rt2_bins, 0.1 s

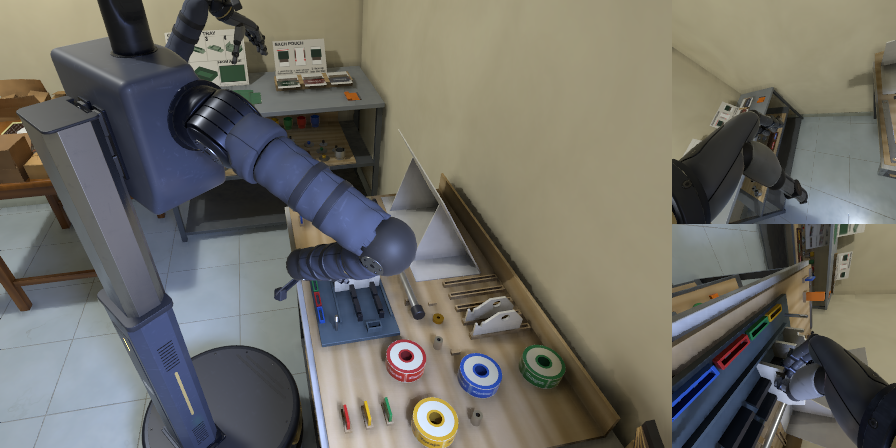R 306 -281 71, 54 -43 -73, 53 84 -11, 0, tips 14 38 125, 21 54 125, 4 53 125, -12 51 121, -28 52 110. L 528 295 481, 0 0 -100, -100 0 0, 96, tips 15 12 123, 21 -106 124, 4 -106 125, -13 -107 122, -28 -104 102. Base. Camera -305 -808 891, 58 53 -62, 67 -75 -1

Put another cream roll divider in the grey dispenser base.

0 128 128 128 128 128 128 255 129 122 130 128 133 130 128 130 128 128 130 128 128 129 128 128 128 128 128 128 128 0 128 128 128 128 128 128 128 128 128 128 128 128 128 128 128 128 128 128
